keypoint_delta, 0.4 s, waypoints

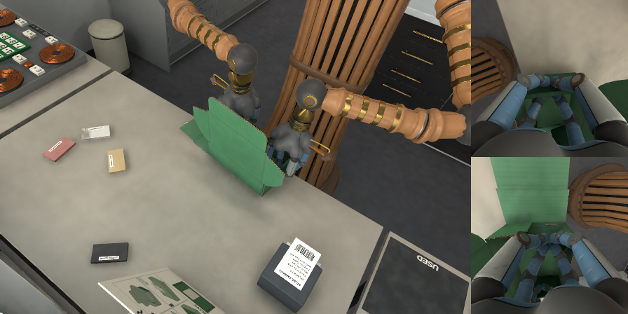R 82 801 769, 4 100 5, 100 -4 5, 7, tips 0 -13 178, 14 0 179, 0 13 179, -13 0 179. L 221 813 609, -9 98 -15, 6 -15 -99, 9, tips 0 15 177, 13 2 177, -2 -14 177, -15 -2 176. Base. Camera 871, 7 78 63, 100 -10 0

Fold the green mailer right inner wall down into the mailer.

R477481539487498481478502480t500499500i501500500m500501500r499500500 L500505500499501510500498491t497479486i476484483m517526482r524517483 B500500500
